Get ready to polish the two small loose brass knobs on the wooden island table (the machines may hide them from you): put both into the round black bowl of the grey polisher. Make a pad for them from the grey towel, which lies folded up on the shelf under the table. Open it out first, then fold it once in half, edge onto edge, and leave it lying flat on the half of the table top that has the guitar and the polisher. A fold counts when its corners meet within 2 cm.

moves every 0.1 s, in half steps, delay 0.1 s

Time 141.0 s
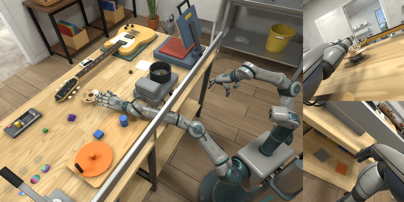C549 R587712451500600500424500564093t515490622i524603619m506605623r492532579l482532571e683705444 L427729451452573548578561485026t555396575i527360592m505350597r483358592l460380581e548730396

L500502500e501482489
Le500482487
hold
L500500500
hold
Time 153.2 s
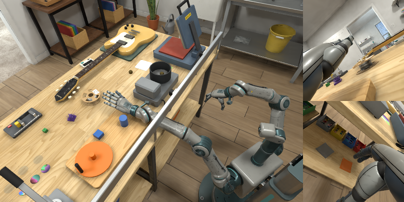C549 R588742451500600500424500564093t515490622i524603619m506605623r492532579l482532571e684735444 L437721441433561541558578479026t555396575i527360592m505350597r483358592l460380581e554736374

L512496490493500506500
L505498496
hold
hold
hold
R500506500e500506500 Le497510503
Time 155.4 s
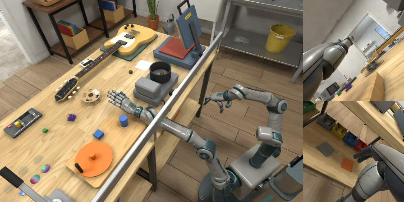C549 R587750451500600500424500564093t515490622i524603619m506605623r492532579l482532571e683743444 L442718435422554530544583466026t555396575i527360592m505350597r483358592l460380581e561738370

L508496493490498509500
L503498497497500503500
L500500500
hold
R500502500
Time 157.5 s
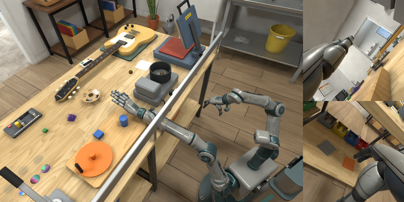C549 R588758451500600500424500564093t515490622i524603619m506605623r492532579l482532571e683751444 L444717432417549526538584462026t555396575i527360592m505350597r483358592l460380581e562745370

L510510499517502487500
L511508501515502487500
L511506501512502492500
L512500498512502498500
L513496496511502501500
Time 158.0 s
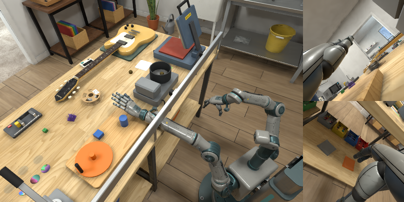C549 R587758451500600500424500564093t515490622i524603619m506605623r492532579l482532571e683751444 L447719433422552534545585473026t555396575i527360592m505350597r483358592l460380581e566744369

L514496498508502500500
L512500498505502496500
L511506497505500494500
L511508495505498494500
L511506495505498494500
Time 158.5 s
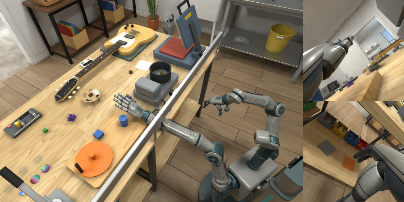C549 R587758451500600500424500564093t515490622i524603619m506605623r492532579l482532571e683751444 L451719432423552538547586479026t555396575i527360592m505350597r483358592l460380581e570742368

L514502498505500496500
L515500500
L516498504504502499500
L514496504506502498500
L509498502
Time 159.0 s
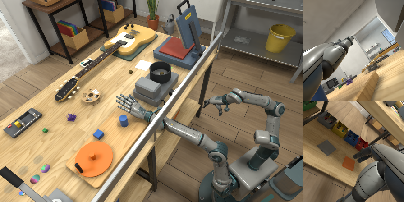C549 R587758451500600500424500564093t515490622i524603619m506605623r492532579l482532571e683751444 L455719432425552541549585482026t555396575i527360592m505350597r483358592l460380581e574740367

hold
hold
R500502500
R500508500e500506500 L500498500e495506497
R500516500e500516500 Le494518500
R500524500e500524500 Le490528503
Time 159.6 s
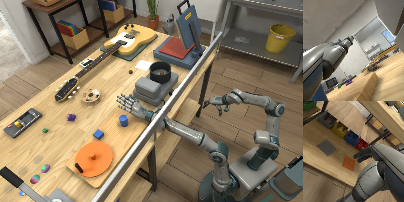C549 R587760451500600500424500564093t515490622i524603619m506605623r492532579l482532571e684752444 L455719432425551542549585483026t555396575i527360592m505350597r483358592l460380581e574742367

R501526502e500528500 Le489532505
R500524500e500526500 L500500500e491530505
R500518500e500520500 L500500500e492522502
R500510500 Le496512501
hold
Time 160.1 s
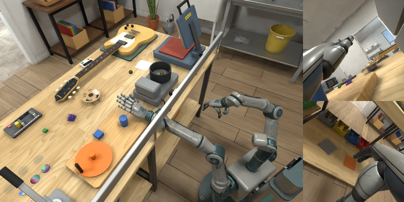C549 R587765451500600500424500564093t515490622i524603619m506605623r492532579l482532571e683758444 L455719432425552542549585483026t555396575i527360592m505350597r483358592l460380581e572748368

hold
L506498505504504501500
L512494507508508500500
L514492506510508499500
L515492508510508499500
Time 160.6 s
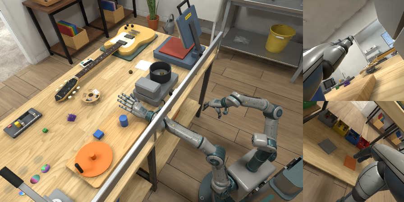C549 R588765451500600500424500564093t515490622i524603619m506605623r492532579l482532571e683758444 L457718433427550546549586485026t555396575i527360592m505350597r483358592l460380581e572748366

L514494511510508499500
L512492507510508499500
L513498502507506496500
L511508497504502493500
L510512497503502491500
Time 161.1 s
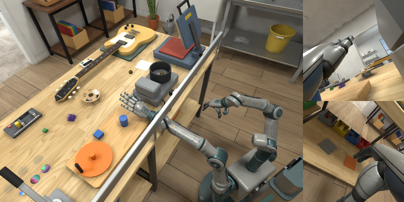C549 R588765451500600500424500564093t515490622i524603619m506605623r492532579l482532571e683758444 L461717435431547555550586489026t555396575i527360592m505350597r483358592l460380581e573746362

L510510497503502491500
L506508498502500493500
hold
L500500500
hold
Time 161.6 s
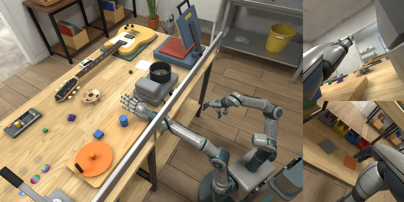C549 R588765451500600500424500564093t515490622i524603619m506605623r492532579l482532571e683758444 L462719434434550556555583490026t555396575i527360592m505350597r483358592l460380581e576746362

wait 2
R500502500 L500498500
R500510500e500510500 Le495512504
R500520500e499520498 Le492524507
R500528500e499528498 L498500501e488534510
R500530500e500530500 Le486536510
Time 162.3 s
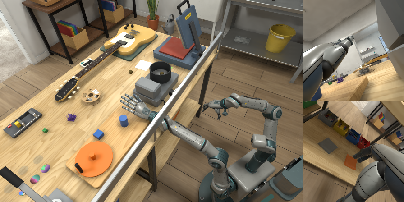C549 R587768451500600500424500564093t515490622i524603619m506605623r492532579l482532571e684760444 L462719434434550556555583490026t555396575i527360592m505350597r483358592l460380581e575748362

R500530500e500532500 L500500500e486536510
R500526500e498528501 Le488532508
R500518500e500518500 L500502500e491522505
Le497510503
hold
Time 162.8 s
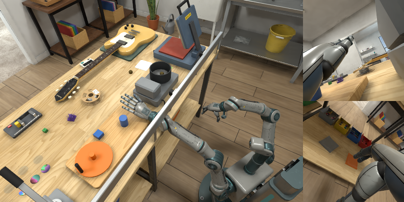C549 R588775451500600500424500564093t515490622i524603619m506605623r492532579l482532571e683768444 L462719434434550556555583490026t555396575i527360592m505350597r483358592l460380581e572757364

hold
L510502499501504498500
L518504499501508496500
L514504492499504498500
L507506489496498501500
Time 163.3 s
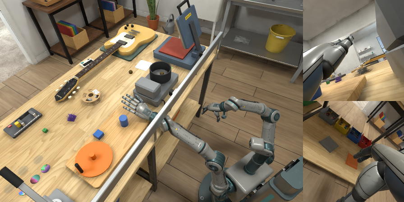C549 R588775451500600500424500564093t515490622i524603619m506605623r492532579l482532571e683768444 L465720433436551558556582489026t555396575i527360592m505350597r483358592l460380581e573756362

L502504487496494501500
L502502487496494501500
hold
hold
hold
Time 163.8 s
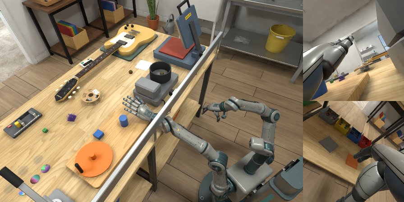C549 R588775451500600500424500564093t515490622i524603619m506605623r492532579l482532571e683768444 L465720431434552554555583488026t555396575i527360592m505350597r483358592l460380581e576756362

R500502500
R500506500 L500498500e497508503
R500516500e500516500 Le491518505
R500524500e500524500 Le485530507
R500528500e500530500 L498500501e482536510
R500530500e500530500 Le480540510
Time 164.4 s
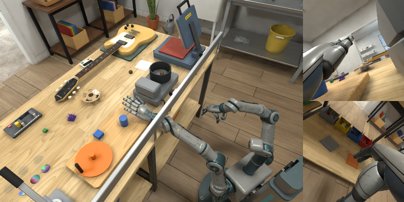C549 R588780451500600500424500564093t515490622i524603619m506605623r492532579l482532571e684773444 L465720431434552554555582488026t555396575i527360592m505350597r483358592l460380581e573761363

R500528500e499528498 L500500500e480536508
R500520500e499522498 Le485528507
R500510500e498512501 L500502500
Re500502500
hold
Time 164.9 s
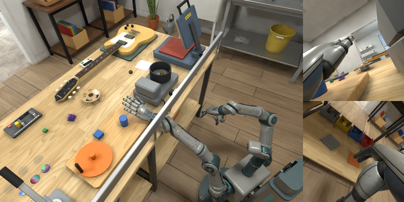C549 R588784451500600500424500564093t515490622i524603619m506605623r492532579l482532571e683777444 L465721431434552554555582488026t555396575i527360592m505350597r483358592l460380581e569767365

L500498500
hold
hold
L503502497497500503500
L508502491495500504500
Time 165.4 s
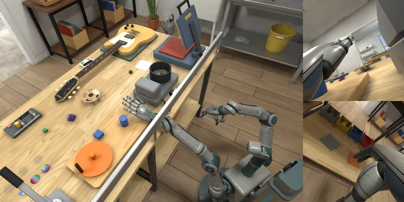C549 R588784451500600500424500564093t515490622i524603619m506605623r492532579l482532571e684777444 L465720431434552554555583488026t555396575i527360592m505350597r483358592l460380581e569767365

L511500488493498504500
L509500489493498504500
L512504490493500504500
L514508492492502500500
L515510493491502498500
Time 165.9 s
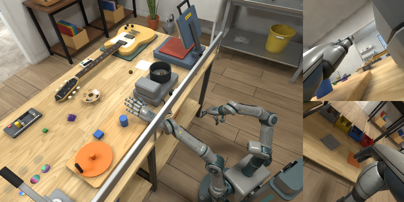C549 R588784451500600500424500564093t515490622i524603619m506605623r492532579l482532571e684777444 L468721428431552550552584483026t555396575i527360592m505350597r483358592l460380581e574765362

L513510494491502498500e517496495
L515508493494502500500e520498504
L515506493498502499500e524500510
L514506492499500496500e524500511
L514504492e524498511
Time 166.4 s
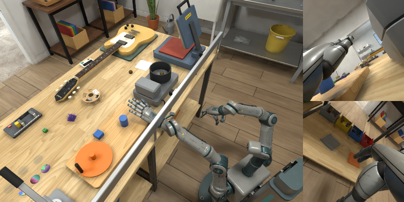C549 R588784451500600500424500564093t515490622i524603619m506605623r492532579l482532571e683777444 L472723426433556549552582478026t555396575i527360592m505350597r483358592l460380581e579764362

L510502493e517500509
L505500496
hold
hold
hold
R500506500e500506500 Le492508502
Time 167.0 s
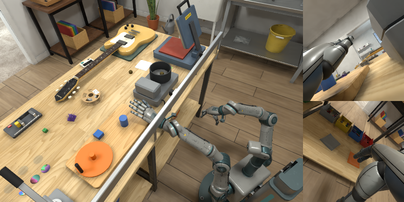C549 R588784451500600500424500564093t515490622i524603619m506605623r492532579l482532571e684777444 L474724425433557548553582478026t555396575i527360592m505350597r483358592l460380581e583764363

R500516500e500516500 L500498500e487518504
R500524500e500524500 Le479528506
R500530500e498530501 L500498500e473536506
R500534500e498536501 Le465544508
R498534501e500536500 Le459546508
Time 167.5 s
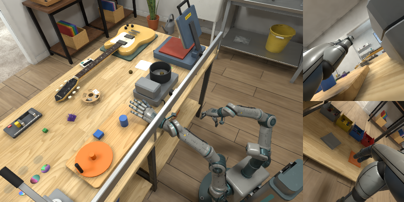C549 R588790451500600500424500564093t515490622i524603619m506605623r492532579l482532571e684782444 L474724425433557548553581477026t555396575i527360592m505350597r483358592l460380581e579770365

R500534500e500534500 L498500501e456546507
R500530500e500528500 Le456542505
R500524500e500524500 Le459538504
R500514500e500514500 L500500500e471526502
Le486512502
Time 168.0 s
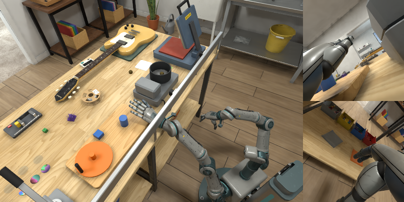C549 R587798451500600500424500564093t515490622i524603619m506605623r492532579l482532571e683791444 L474724425433557548553582478026t555396575i527360592m505350597r483358592l460380581e567782366

hold
hold
L504500499
L519502492498500499500
L534504481497500497500
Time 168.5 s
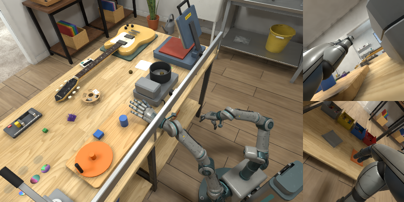C549 R587798451500600500424500564093t515490622i524603619m506605623r492532579l482532571e683791444 L475724425433557548554581477026t555396575i527360592m505350597r483358592l460380581e566783367

L546508473496500493500
L550514470493500490500
L551516468492500488500e559490495
L553516467492500488500e556498512
L550514470492502486500e543502516
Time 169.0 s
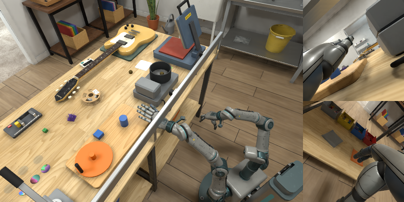C549 R587798451500600500424500564093t515490622i524603619m506605623r492532579l482532571e683791444 L487727417438564545560576473026t555396575i527360592m505350597r483358592l460380581e583778363

L546512473492502486500e529502512
L545512476492502486500e523502508
L547510475492502486500e521502506
L546506473492504488500e516502506
L547502475493504490500e513502502
